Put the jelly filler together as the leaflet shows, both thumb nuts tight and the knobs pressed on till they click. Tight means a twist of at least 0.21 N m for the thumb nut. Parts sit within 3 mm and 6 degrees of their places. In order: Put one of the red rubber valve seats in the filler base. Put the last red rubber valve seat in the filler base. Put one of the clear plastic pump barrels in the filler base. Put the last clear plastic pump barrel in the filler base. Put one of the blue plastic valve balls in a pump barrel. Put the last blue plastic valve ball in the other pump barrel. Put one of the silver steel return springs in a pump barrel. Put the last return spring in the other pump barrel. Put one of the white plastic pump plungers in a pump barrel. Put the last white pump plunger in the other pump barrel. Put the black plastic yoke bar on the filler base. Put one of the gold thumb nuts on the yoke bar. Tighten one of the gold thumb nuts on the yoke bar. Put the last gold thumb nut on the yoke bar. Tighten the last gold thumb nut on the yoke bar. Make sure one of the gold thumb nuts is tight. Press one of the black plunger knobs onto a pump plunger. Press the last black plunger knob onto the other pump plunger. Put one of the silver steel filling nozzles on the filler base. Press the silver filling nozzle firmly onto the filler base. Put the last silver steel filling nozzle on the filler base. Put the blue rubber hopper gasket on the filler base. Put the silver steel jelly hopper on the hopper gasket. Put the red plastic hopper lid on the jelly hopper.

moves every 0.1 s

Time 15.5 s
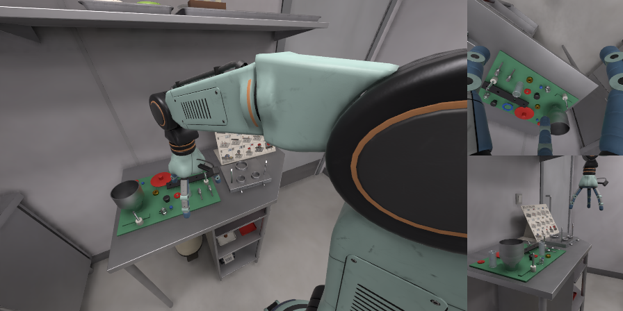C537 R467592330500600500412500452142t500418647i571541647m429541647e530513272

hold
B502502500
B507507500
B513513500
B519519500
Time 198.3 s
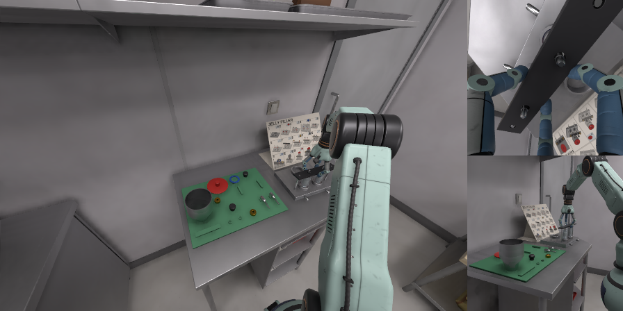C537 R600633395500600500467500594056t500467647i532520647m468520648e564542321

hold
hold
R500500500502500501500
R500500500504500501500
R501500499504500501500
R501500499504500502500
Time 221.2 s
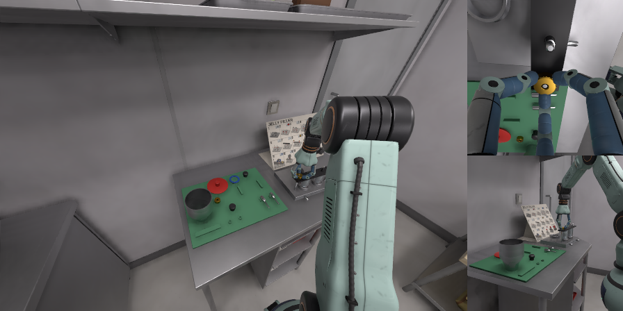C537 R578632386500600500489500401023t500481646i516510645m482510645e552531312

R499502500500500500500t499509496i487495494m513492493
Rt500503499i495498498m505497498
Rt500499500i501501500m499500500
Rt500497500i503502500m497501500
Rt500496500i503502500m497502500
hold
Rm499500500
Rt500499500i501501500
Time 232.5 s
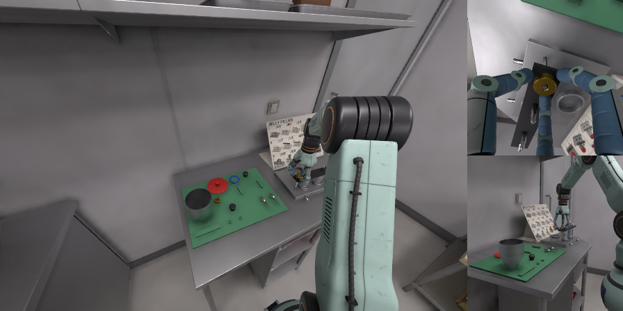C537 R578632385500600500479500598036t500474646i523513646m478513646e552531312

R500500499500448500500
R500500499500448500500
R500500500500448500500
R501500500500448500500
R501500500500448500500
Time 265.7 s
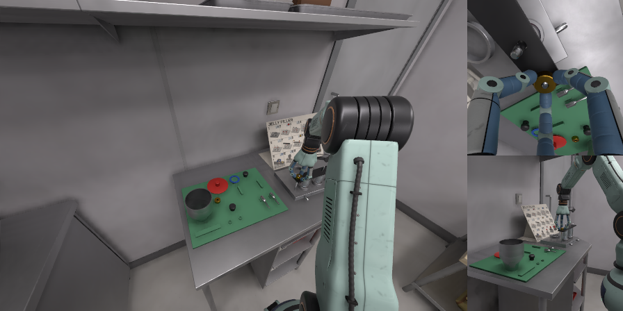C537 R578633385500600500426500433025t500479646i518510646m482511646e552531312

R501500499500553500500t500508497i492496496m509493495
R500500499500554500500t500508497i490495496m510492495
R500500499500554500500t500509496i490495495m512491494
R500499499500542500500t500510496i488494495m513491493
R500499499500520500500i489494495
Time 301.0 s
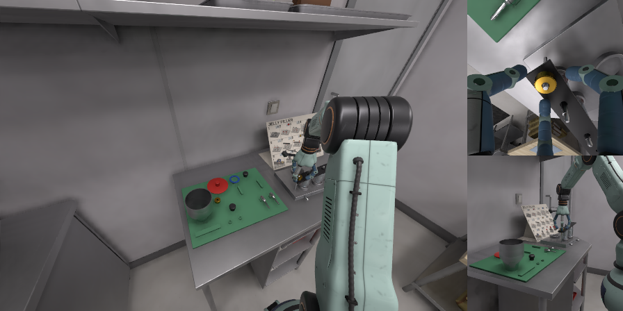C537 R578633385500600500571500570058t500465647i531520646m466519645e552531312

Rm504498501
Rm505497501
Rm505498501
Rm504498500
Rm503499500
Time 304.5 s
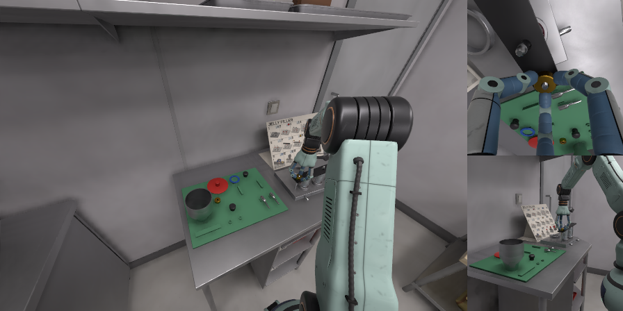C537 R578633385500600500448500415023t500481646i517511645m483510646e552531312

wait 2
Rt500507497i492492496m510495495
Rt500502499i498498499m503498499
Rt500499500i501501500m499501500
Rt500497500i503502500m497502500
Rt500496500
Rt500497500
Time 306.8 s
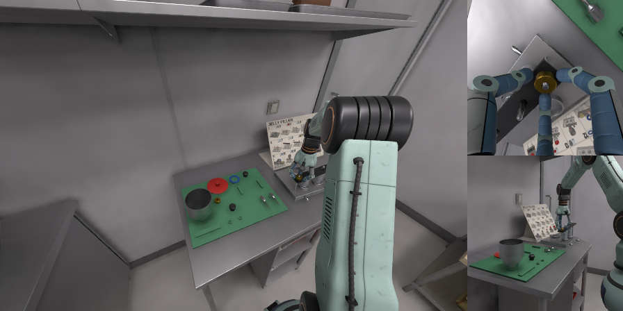C537 R578633385501600500459500591036t500474646i522513647m477513647e552531312

R500500500500552501500
R500500500500552501500
R500500500500552500500
R500500500500552500500
R501500500500552500500m498500500
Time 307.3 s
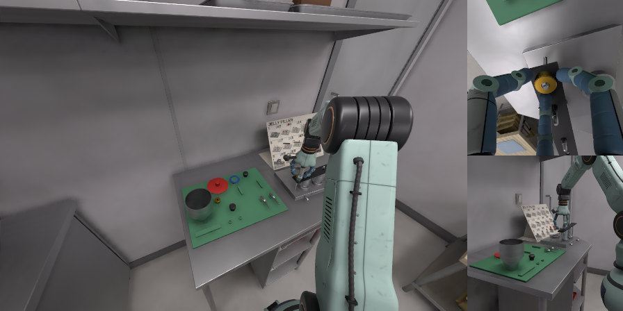C537 R578633385500600500553500585036t500474646i522513647m478513647e552531312

R501500501500553500500
R500500501500552500500
R500500500500551500500
R500500500500551500500
R500500500500552500500
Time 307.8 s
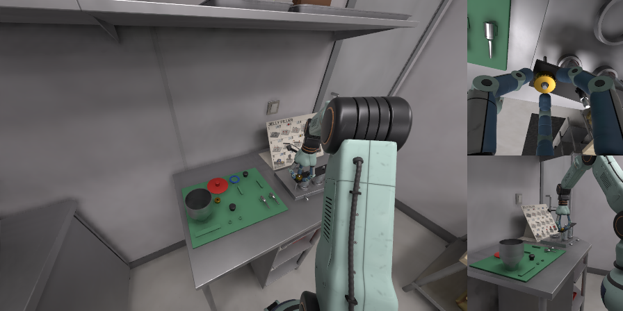C537 R578633386500600500600500503036t500474646i522513647m477513647e552531312

R500500500500552500500
R500500500500553500500
R500500500500552500500
R500500500500552500500
R500500499500553500500i501501500
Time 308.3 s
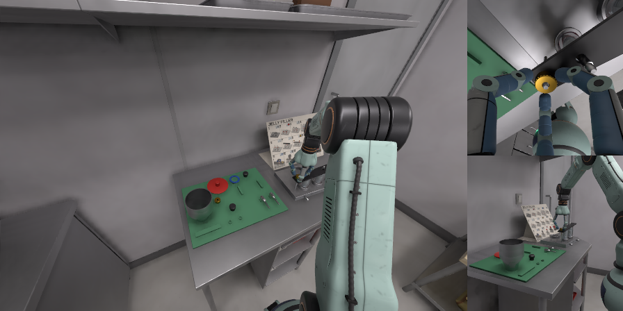C537 R578633385500600500557500418036t500474646i522512647m477513647e553531312

R501501499500552500500
R501500500500552500500
R500500500500547499500
R500500500500528499500
hold
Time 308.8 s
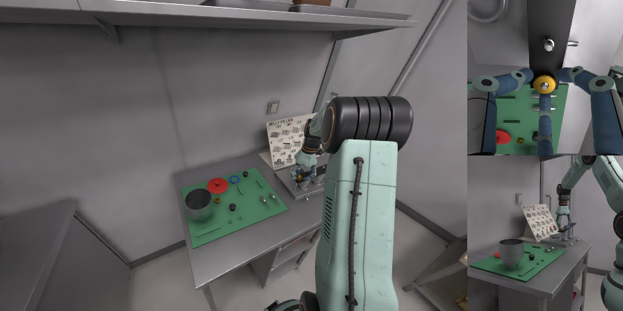C537 R578633385500600500487500401037t500474646i523513647m477513647e552531312

R500500500500501500500
hold
Rt500505500i496498500m505498500
hold
Rt500505500i495498500m505497500
Rt500501500i498499500m502499500
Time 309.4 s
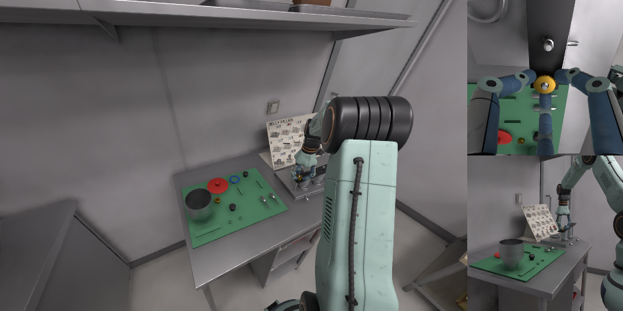C537 R578633385500600500487500401028t500478647i519511647m481511647e552531312

Rt500504498i494497497m506496497
Rt500508496i490494495m510494494
R500500500500495500500t500505498i494497497m506496497
R500499500500477500500t500506498i494497498m507496497
R500499500500460500500t500507497i493495496m509495496
R500499500500452500500t500508497i493494496m510495495
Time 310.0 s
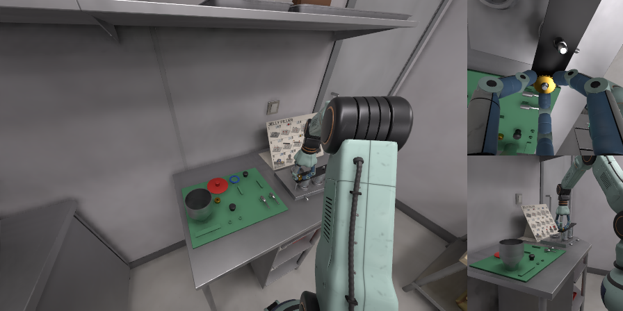C537 R578633385500600500519500402025t500479646i516511645m482510646e552531312

R500499500500450500500t500509496i491493495m512495494
R500499500500451500500t500510496i490492495m514494494
R500499500500450500500t500511495i488491493m515494492
R500499500500450500500m515494493
R500499500500450500500
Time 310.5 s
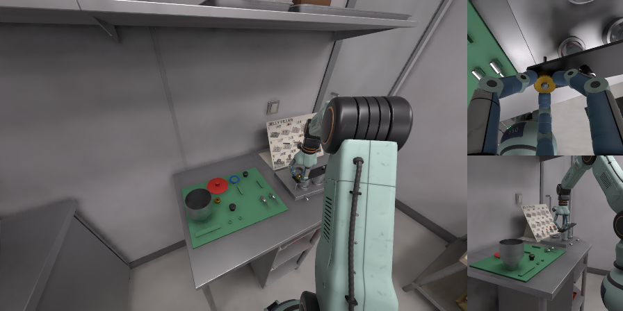C537 R578633385500600500590500456023t500480646i516510645m482509646e552531312

R500499500500450500500
R500499500500450500500
R500499500500450500500
R500499500500451500500
R500499500499451500500
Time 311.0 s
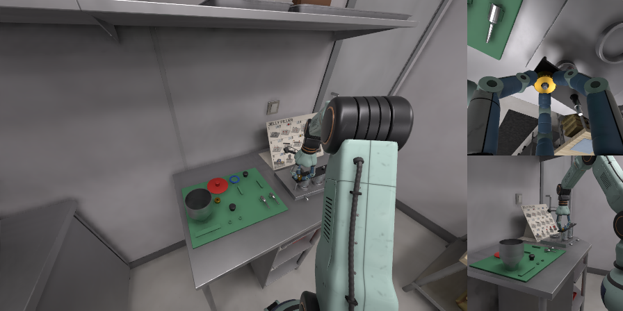C537 R578633385500600500588500547023t500480646i516510645m483509646e552531312

R500499500499456500500
R500499500500473500500
hold
Rt500509497i491492495m513496495
Rt500506497i493493496m510498496
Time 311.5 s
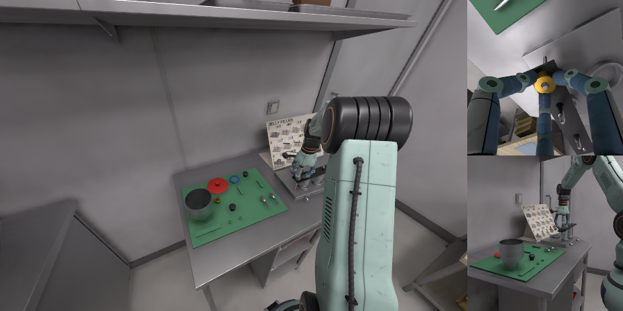C537 R578633385500600500561500579023t500480646i516510645m483510646e552531312

hold
Rt500507497
hold
R499498500
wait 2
R500498500500479500500t500509496i490492494m512496494
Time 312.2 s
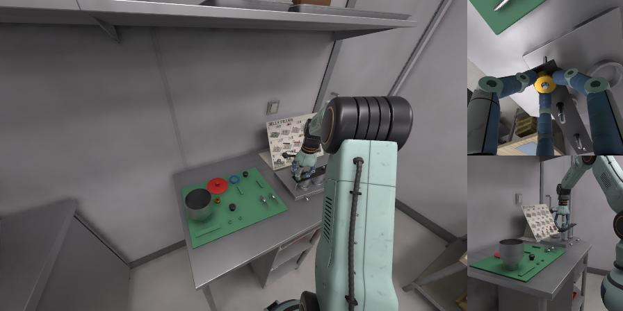C537 R578633385500600500558500582024t500480646i517510645m483510646e552531312

R500498499500459500500t500510495i488491493m514495493
R500499499500453500500t500511495m515494493
R500498499500452500500
R499498499500451500500
R499498500500451500500i487490493
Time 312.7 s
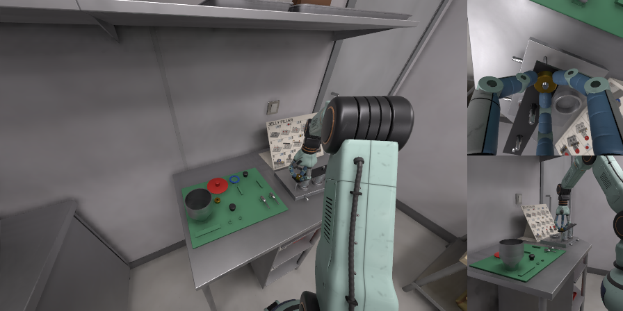C537 R578633385500600500473500596023t500480645i517510645m483510646e552531311

R500498500500451500500
R500498499500451500500
R500498499500452500500
R500498499500452500500
R500498499500451499500
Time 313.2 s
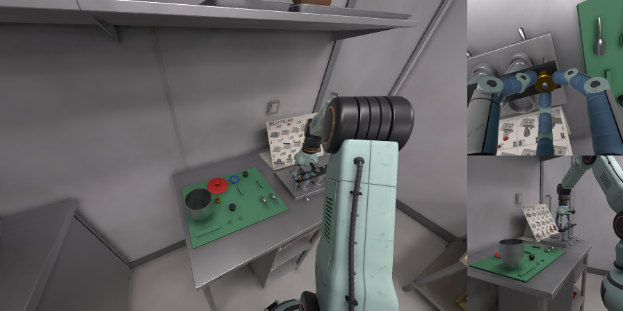C537 R578633385500600500407500537023t500480645i517510645m483510646e552531311

R500498499500452499500
R500498499500452500500
R500498499500451500500
R500498499500451500500
R500498499500451500500
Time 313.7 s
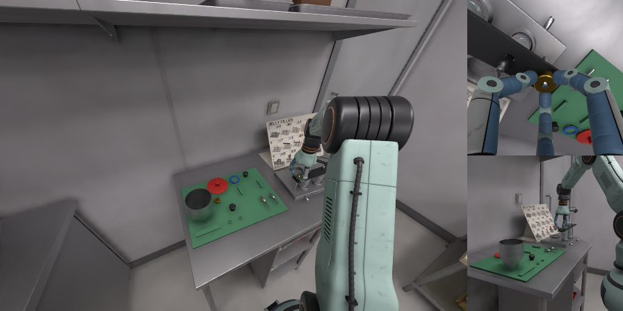C537 R578633385500600500414500449023t500480645i517510645m483510646e552531311

R500498499500452500500
R500498500500455500500
R500498500500472500500
hold
hold
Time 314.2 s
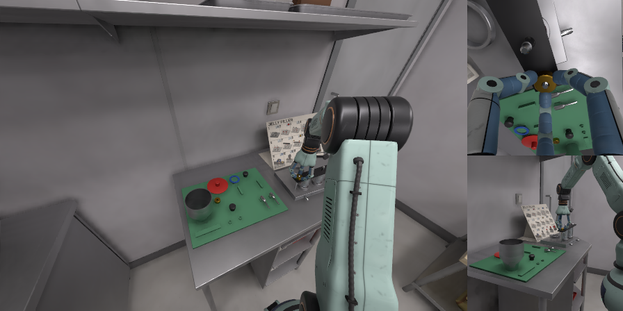C537 R578633385500600500450500413023t500480645i517510646m483510646e552531312

hold
Rt500505498i493495497m507497497
R501498499500499500500t500500499i499500500m500499500
Rt500498500i502501500m498501500
R500499500t500497500i503502500m497502500
hold
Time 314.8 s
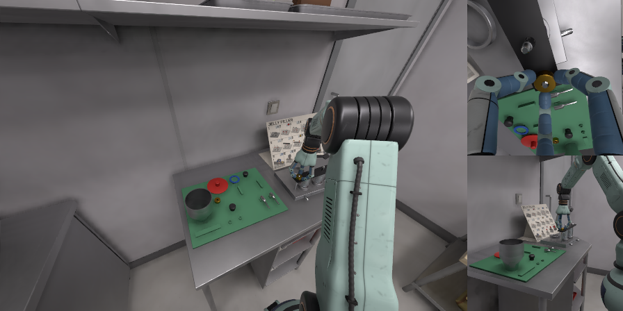C537 R578632385500600500451500413029t500477646i519511646m480511646e552531312

Ri502501500
Rt500499500i502501500m498501500
Rt500498500i502501500m498501500
R500500499500512500500
R500500499500533500500t500498501i502501501
R500500500500547499500
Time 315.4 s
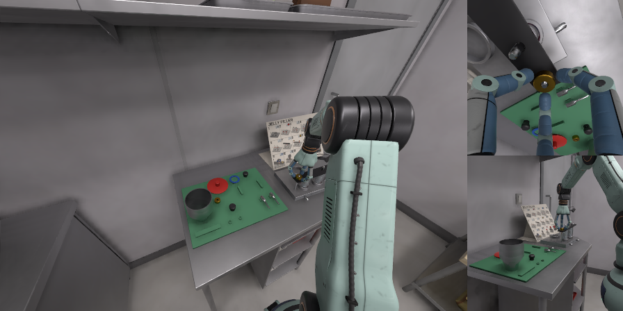C537 R578632385500600500426500433035t500474646i522513646m478513646e552531312

R500500500500552499500
R500500500500551500500
R500500500500552500500
R500500500500552500500
R500500500500553500500
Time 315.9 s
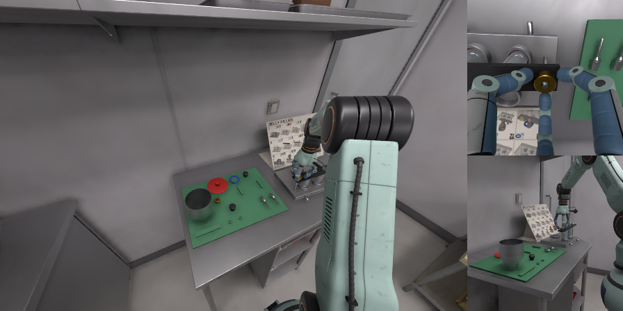C537 R578632385500600500403500525036t500474647i523513647m478513646e552531312

R500500500500552500500
R500500500500551500500
R499500500500551500500
R499500500500553500500
R500500500500552500500
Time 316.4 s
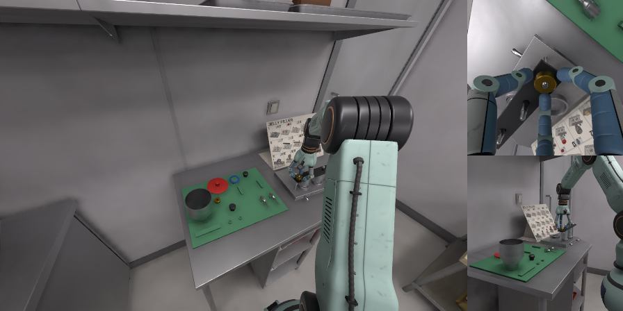C537 R578632385500600500467501594036t500474647i523513647m478513646e552531312

R500500500500551500500
R500500500500551500500
R500500500501552500500
R500500501501552500500
R500500500500553500500
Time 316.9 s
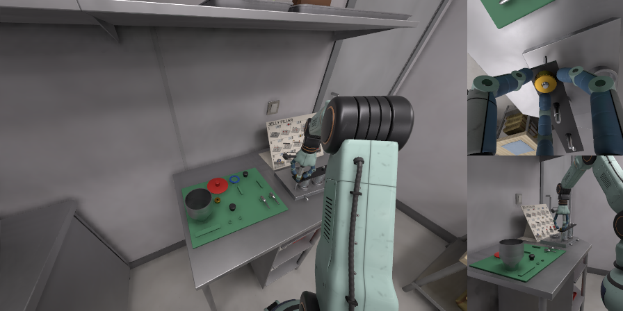C537 R578632385500600500560500580036t500474647i523513647m478513646e552531312

R500500500500553500500
R500500500500551500500
R500500500500552500500
R500500500500552500500
R500500501500553500500
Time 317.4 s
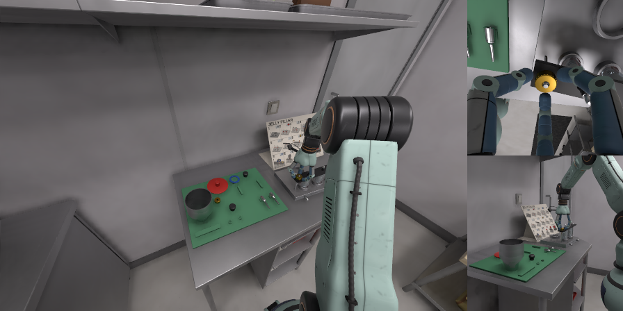C537 R578632385500600500600500495036t500474647i523513647m478513646e552531312

R500500501501552500500
R501500500501552500500
R501500499500552500500
R500500500500551500500
R500500500500552500500
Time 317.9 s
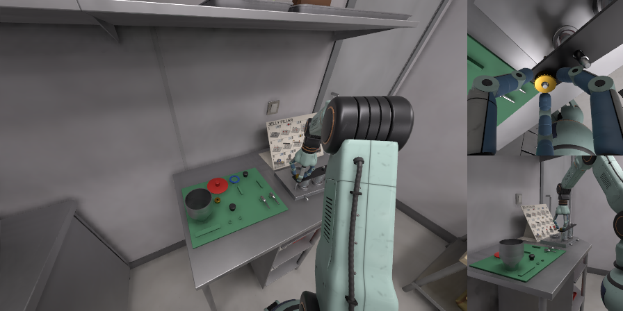C537 R578632385500600500551500414036t500474647i523513647m478513646e552531312

R500500500500552500500
R500500500500552500500
R500500500500541500500
R500500500500519500500
R500500500500505500500
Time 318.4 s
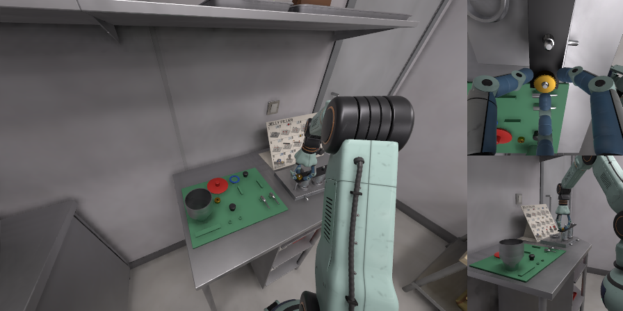C537 R578632385500600500487500401036t500474647i523513647m478513646e552531312

hold
hold
Rt500505500i495497500m504498500
hold
Rt500505500i495497500
Rt500501500i498499499m501499500
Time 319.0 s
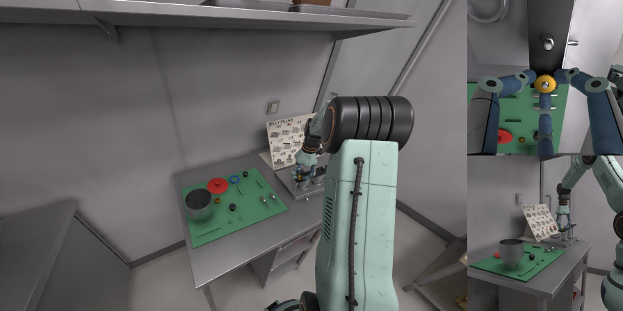C537 R578632385500600500487500401027t500479647i519511647m481511646e552531312

Rt500504498i494497497m505497498
Rt500508496i489494494m510494495
R500500500500489500500t500505498i492496497m507496497
R500499500500469500500t500505498i491495496m507496497
R500499500500455500500t500506497i490494495m509496496
R499499500500450500500t500508497i489492494m511495495
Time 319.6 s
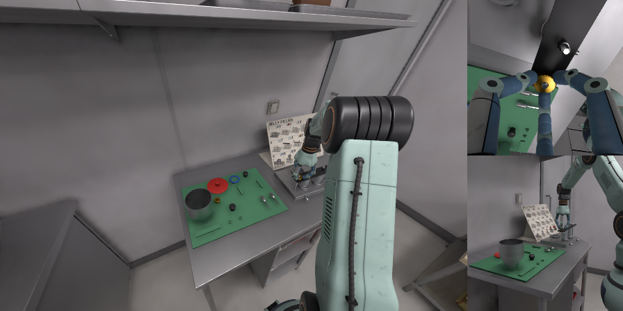C537 R578632385500600500526500403024t500480646i517511646m482510646e552531312

R499499500500450500500t500509496i488491493m513494494
R499499500500450500500t500510495i486491492m514493493
R499499500500451500500t500511496i485490492m515493493
R499499500500450500500
R499499499500450500500t500510496
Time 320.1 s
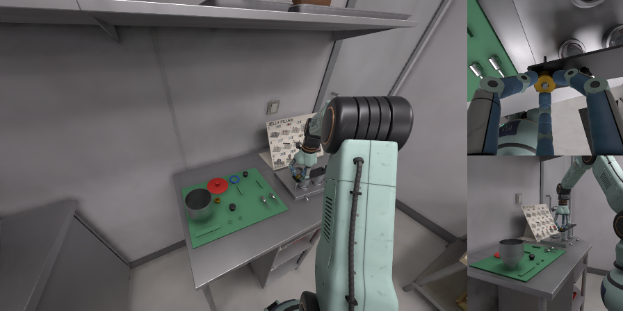C537 R578632385500600500593500464023t500481646i517510646m483510646e552531312

R500499499500450500500
R500499499500451500500
R500499499500450500500
R500499499500450500500
R500499499500450500500
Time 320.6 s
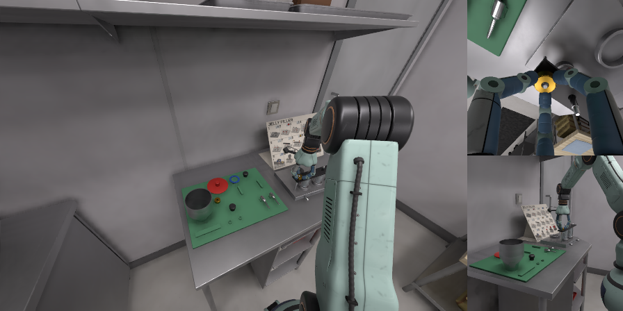C537 R578632385500600500584500554023t500481646i517510646m483510646e552531311

R500499499500462500500
R500499499500482500500
hold
Rt500509496i486491492m513493493
hold
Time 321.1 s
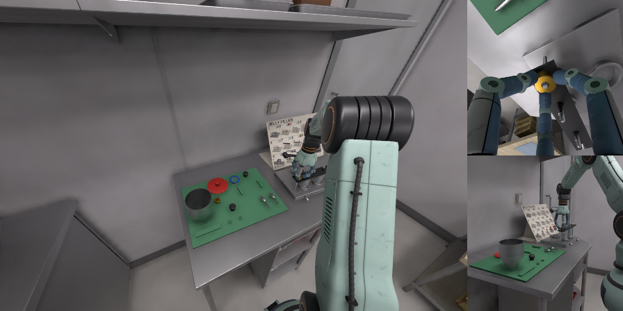C537 R578632385500600500561500580023t500481646i517510646m483510646e552531311

R500499499500489500500
R500499499500470500500
R500499499500457500500
R500499500500453500500
R500499500500451500500
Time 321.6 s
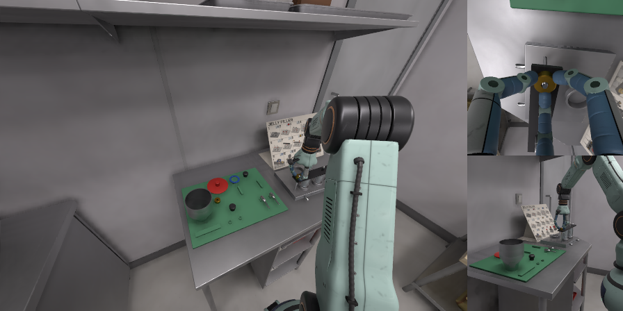C537 R578632385500600500499500600023t500481646i517510646m482510646e552531311

R500499499500452500500
R500499499500452500500
R501499500500451500500i486490492m515493492
R501499500500452500500
R500499500500452499500
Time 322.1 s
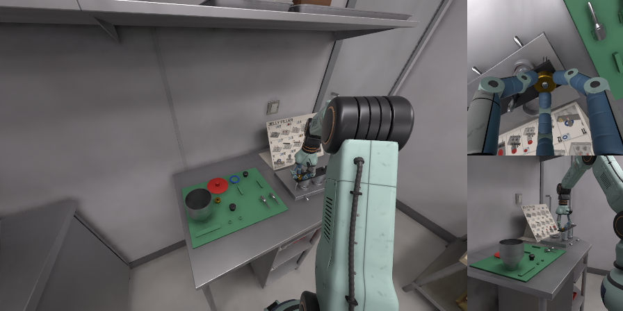C537 R578632385500600500421500561023t500481646i517510646m483510646e552531312

R500499500500452499500
R500499500500451500500
R500499500500451500500t500510495
R501499500500452500500
R500499500500452500500
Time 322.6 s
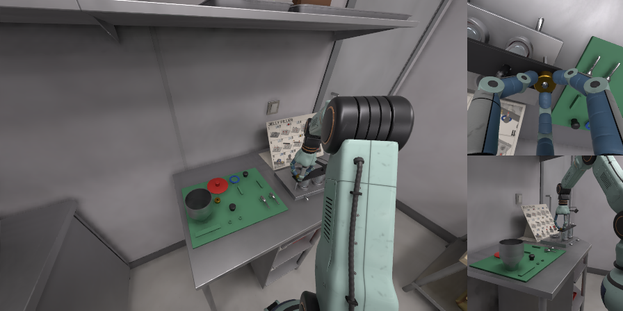C537 R578632385500600500403500474023t500481646i517510646m483510645e552531312

R500499500500452500500
R500499500500452500500
R500499500500452500500
R500499500500463500500
R500499500500482500500
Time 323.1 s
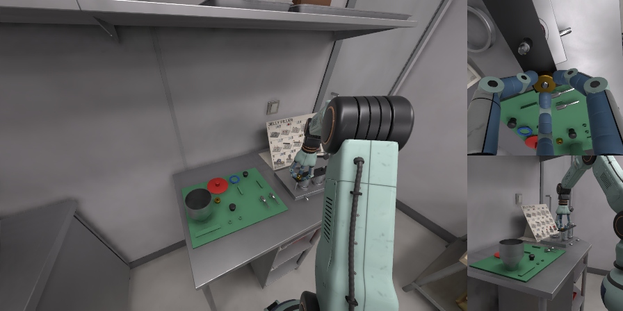C537 R578632385500600500450500413023t500481646i517510646m483510645e552531311

Rt500508496i488492493m512495494
Rt500506497i490493495m510496496
hold
Rt500504499i495497498m505498498
Rt500501500i499500500m501500500
Rt500498500i502501500m498501500
Rt500496500i503502500m497502500
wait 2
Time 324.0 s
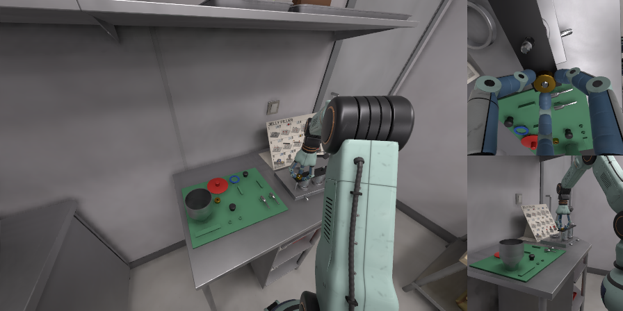C537 R578632385500600500451500413031t500476646i520512646m480512646e552531311

Rt500498500i502501500m498501500
R500500500i502501500
R500500500500511500500t500498500
R500500500500532500500
R500500500500546500500
R500500499500550500500
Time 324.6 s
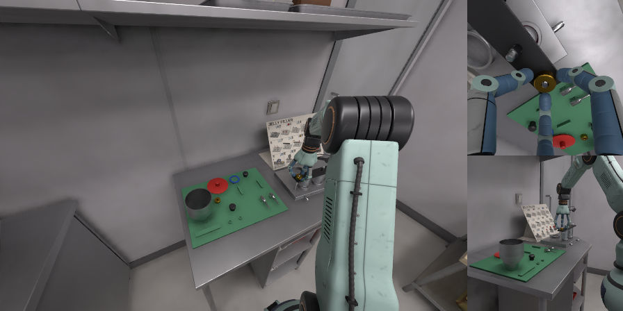C537 R578632385500600500421500439036t500474646i522513646m478513646e552531311

R500500499500550500500
R500500500500550500500
R500500501500550500500
R500500500500550500500m499501500
R500500500500550500500
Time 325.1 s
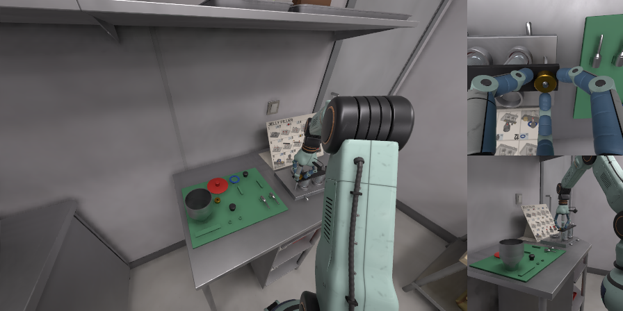C537 R578632385500600500405500530036t500474646i522513646m478513646e552531311

R499500500500550500500
R499500500500551500500
R500500500500551500500
R500500500500551500500
R500500500500551500500
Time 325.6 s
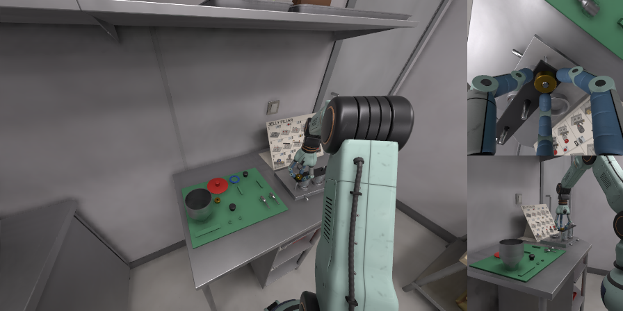C537 R578632385500600500469501595037t500474646i522513646m477514646e552531312

R500500500500550500500
R500500500500551500500
R500500500501550500500
R500500501501550500500
R500500500500550500500
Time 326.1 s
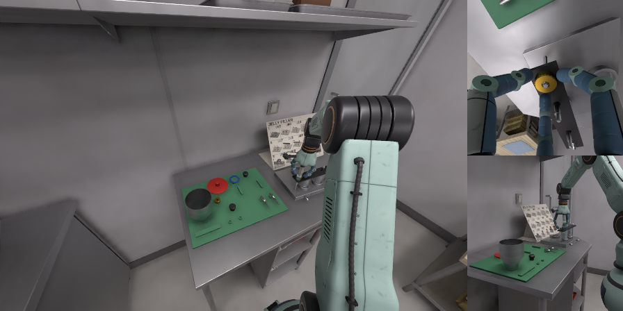C537 R578632385500600500559500581037t500474646i522513646m477514646e552531311

R500500500500551500500
R500500500500551500500
R500500500500550500500
R500500500500549500500
R500500500500550500500
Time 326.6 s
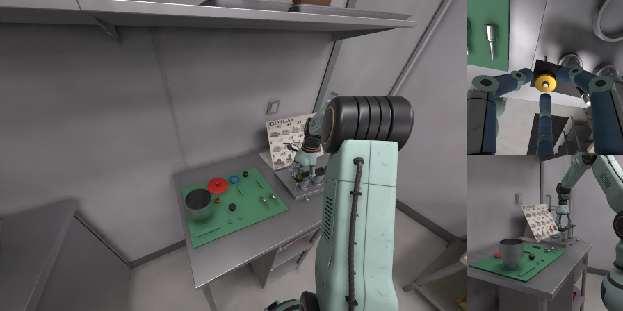C537 R578632385500600500600500499037t500474646i522513646m477514646e552531312

R500500500500539500500
R500500500500519500500
hold
hold
Rt500504500i496498500m503498500
hold
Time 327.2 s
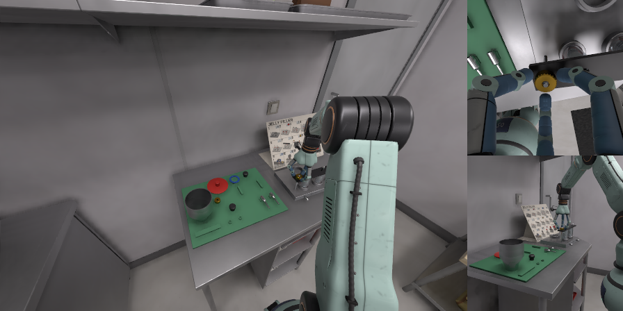C537 R578632385500600500593500464036t500474646i522513646m477513646e552531312

Ri496498500
Rt500504500i497498500m503498500
Ri499500500m503498501
hold
R500500500t500502499i495497498m503498499
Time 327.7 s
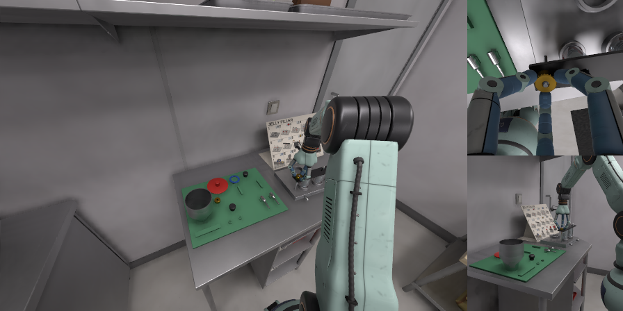C537 R578632385500600500593500464027t500479646i519511647m482511647e552531312

Rt500504498i491495496m505497497
R500500500500498500500t500505498i490494496m507496496
R500500500500483500500t500507497i489494495m508496496
R500499499500466500500t500507497i489493495m509496496
R500499499500458500500
